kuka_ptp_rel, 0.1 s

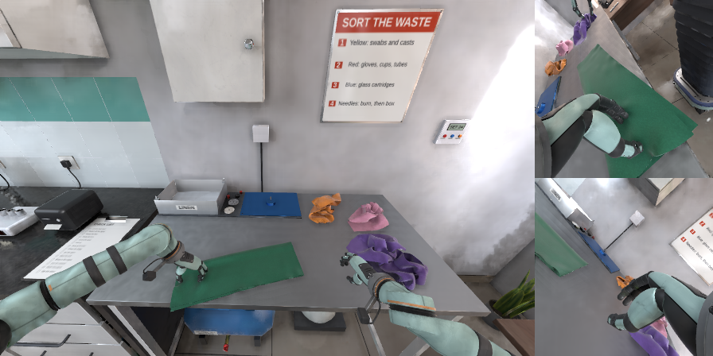R joints 10 56 -30 127 20 -57 69, 450 -234 77, 42 8 -90, 88 18 43, 26, tips 13 20 105, 18 59 105, 3 59 105. L joints 38 58 -43 95 104 -81 -16, 446 266 20, -7 23 -97, -29 92 24, 43, tips 13 -12 105, 17 -67 105, 3 -67 105. Torso joints 334. Base. Head 2 27. Camera 107 2 600, 87 2 -50, 3 -100 0

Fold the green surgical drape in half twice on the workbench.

R: GRIP(26.4)
L: PTP_REL {A1 -0.86, A2 0.50, A3 0.12, A4 1.52, A5 -1.19, A6 0.93, A7 1.33}
L: GRIP(43.7)
